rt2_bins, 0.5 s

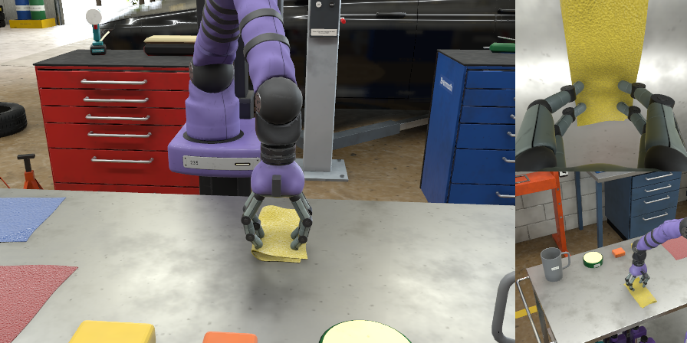R 544 196 867, 0 0 -100, 0 100 0, 48, tips 18 -32 147, 18 32 146, -18 32 147, -18 -32 147. Camera 1342 229 1305, -93 -8 -36, -8 100 0

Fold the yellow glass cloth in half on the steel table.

0 127 127 143 128 128 128 155 128 128 128 128 128 128 128 128 128 128 128 128
